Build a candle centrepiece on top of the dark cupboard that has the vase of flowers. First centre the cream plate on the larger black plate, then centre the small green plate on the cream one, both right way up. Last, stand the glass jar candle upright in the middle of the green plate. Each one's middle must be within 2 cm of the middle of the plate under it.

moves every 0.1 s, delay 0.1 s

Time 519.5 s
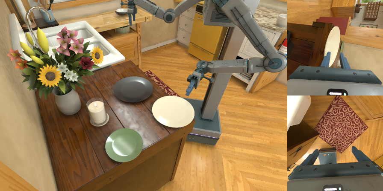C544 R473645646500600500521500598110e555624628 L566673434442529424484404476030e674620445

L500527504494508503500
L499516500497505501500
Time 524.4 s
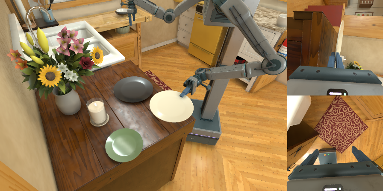C544 R473645645500600500521500598110e555624628 L552671426431522431484402485004e660616426

L453492533499519501500
L450491535499521500500
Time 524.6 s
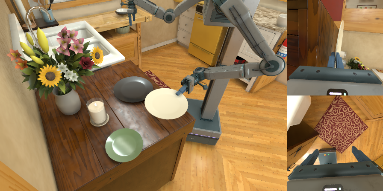C544 R473645645500600500521500598110e555624628 L544670431424522438483402487004e657619426

L450491536499521500500
L452491537499521500500
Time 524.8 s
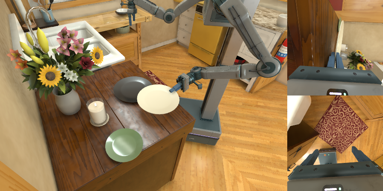C544 R473645645500600500521500598110e555624628 L537669435419523447480403488004e655620426

L454492537500521500500
L456493536500522500500
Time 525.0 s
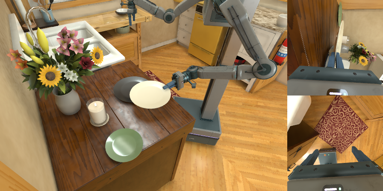C544 R473645645500600500521500598110e555624628 L525668443411524461477403492004e648623424

L459496533500521500500
L464500530500520499500
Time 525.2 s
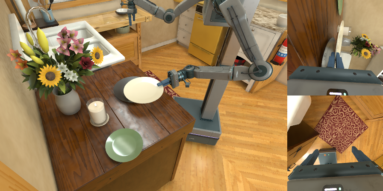C544 R473645645500600500521500598110e555624628 L519668448408525471476403494004e645624423

L471506524500517497500
L480510518501513495500
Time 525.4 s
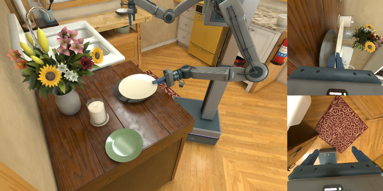C544 R473645645500600500521500598110e555624628 L510668454405528486473404497004e638625422

L489514511501507493500
L496515506501503492500
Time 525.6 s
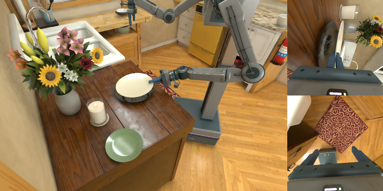C544 R473645645500600500521500598110e555624628 L507670457405531492469405499004e637626422

L500512503500501493500
L501507502500500495500
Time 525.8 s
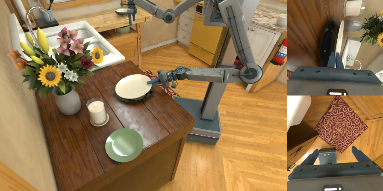C544 R473645645500600500521500598110e555624628 L506674458407537495463407499004e635628423

L502506501
hold
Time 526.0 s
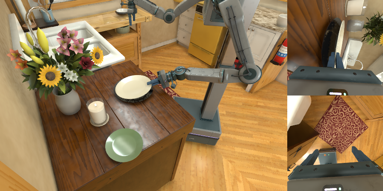C544 R473645646500600500521500598110e555624628 L506675458407537494463407500004e635629424

hold
hold
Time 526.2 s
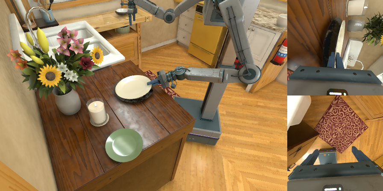C544 R473645646500600500521500598110e555624628 L506675458408538494462407499004e635629424

hold
L501502499502501495522
hold
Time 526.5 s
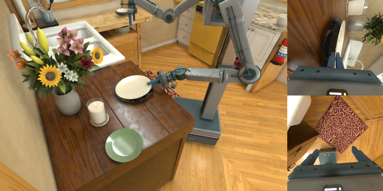C544 R473645646500600500521500598110e555624628 L506676458408538494462407499004e635629424

hold
L501502499501501495500
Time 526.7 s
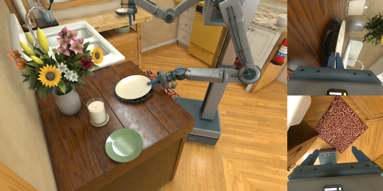C544 R473645646500600500521500598110e555624628 L506676458408538494462408499005e635629424

L501501500
hold
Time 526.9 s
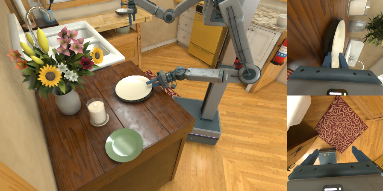C544 R473645646500600500521500598110e555624628 L506676458409540495460408498027e635629423

hold
hold
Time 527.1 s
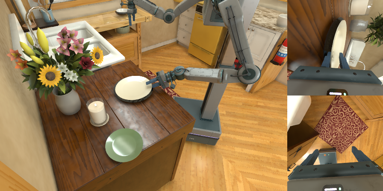C544 R473645645500600500521500598110e555624628 L506677458409542495458409498027e634628422

hold
hold
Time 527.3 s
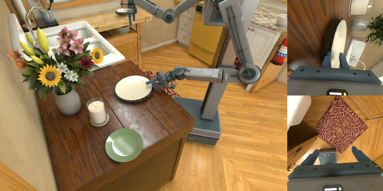C544 R473645645500600500521500598110e555624628 L506677458409542495458409498027e634628422

L506497500
L512495501
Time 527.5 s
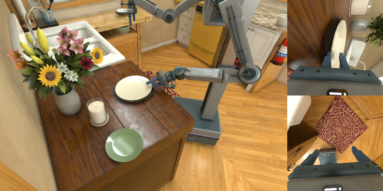C544 R473645646500600500521500598110e555624628 L506677458409542495458409498027e634627422

L521493501
L529490501500500500504
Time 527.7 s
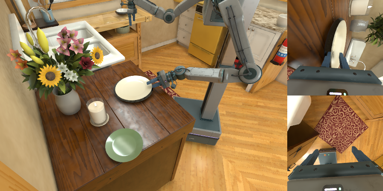C544 R473645645500600500521500598110e555624628 L507676458410542495458409498027e635627421

L532487496500498500500
L529484489499494501513
